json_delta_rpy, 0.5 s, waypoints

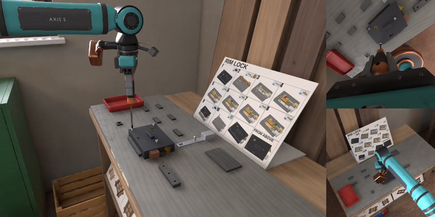R 666 33 209, 0 0 -100, -39 -92 0, 33. Camera 464 -708 478, 37 84 -41, 92 -40 0

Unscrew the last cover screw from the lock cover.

{"arm": {"position": {"x": 1.8, "y": 1.2, "z": -2.2}, "rotation": {"roll": 0.0, "pitch": 0.2, "yaw": 9.7}, "grip": 0.21}}
